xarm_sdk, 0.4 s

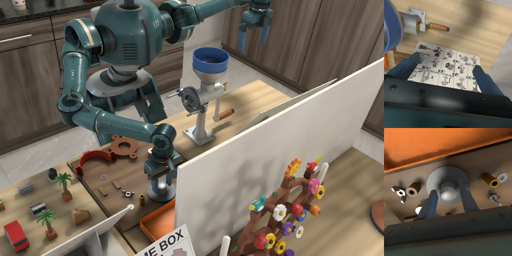R 568 -227 822, -1 -1 -100, 0 -100 1, 44. L 440 265 1150, 0 0 -100, 0 100 0, 110. Base. Camera 1192 -697 1682, -58 54 -62, 64 77 7
right.set_servo_cartesian([568.5, -227.3, 822.1, 179.7, 0.5, -0.2])
right.set_gripper_position(343)
left.set_servo_cartesian([440.4, 264.5, 1149.8, -180.0, 0.0, -179.9])
left.set_gripper_position(850)
base.move(0.0, 0.0, 0.0)

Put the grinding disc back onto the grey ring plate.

right.set_servo_cartesian([568.4, -227.3, 812.1, 179.8, 0.4, -0.1])
left.set_servo_cartesian([440.3, 264.5, 1149.9, -180.0, 0.0, -179.9])
base.move(-0.1, 0.0, 0.0)
